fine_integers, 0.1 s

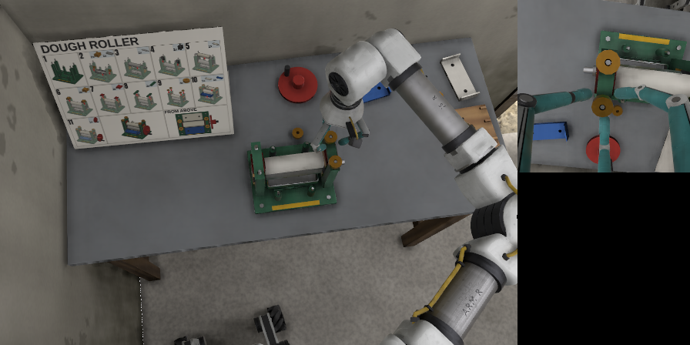R 528 -388 174, 0 0 -100, 55 83 0, 37, tips 0 -25 199, 21 11 199, -22 14 199. Base. Camera 182 -110 1179, 30 -9 -95, -30 -95 0
52756,-38757,17398,-9018,-30056,39,3677,0,-2472,19911,2127,1101,19881,-2164,1381,19912,0,0,0

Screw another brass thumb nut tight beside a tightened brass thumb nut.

53594,-39311,17547,-9039,-30128,31,3689,0,-2480,19915,2153,1130,19889,-2132,1248,19912,-4,-11,0
